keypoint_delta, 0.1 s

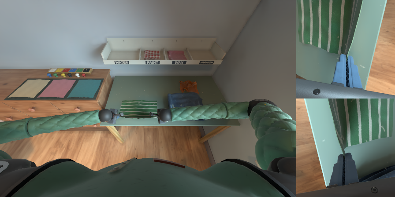R 92 768 397, -10 90 42, -9 -42 90, 2. L -260 768 396, 10 90 42, -9 43 -90, 2. Base. Head 0 52. Camera 1621, 0 79 61, 100 0 0

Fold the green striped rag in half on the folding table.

R500480537500507471501516464 L498479536501508473500516466 B500500500
